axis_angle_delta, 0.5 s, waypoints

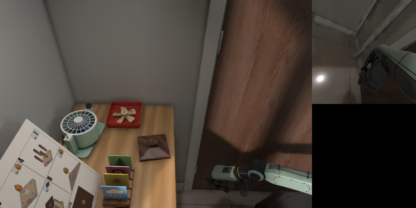R 458 -192 378, 0 -1 -100, 86 -51 0, 8, tips 22 37 128, 24 74 130, 8 54 78, -13 51 69. Base. Camera 735 410 1426, 3 -76 -65, -100 -4 0

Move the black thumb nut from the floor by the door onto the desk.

position: 0.0 0.0 11.7; gripper: 0.0; thumb: 0.0 0.2 -0.1; index: 0.0 -0.3 -0.1; middle: 0.0 0.0 0.0; ring: 0.0 0.0 0.0
base: 0.0 0.0 0.0
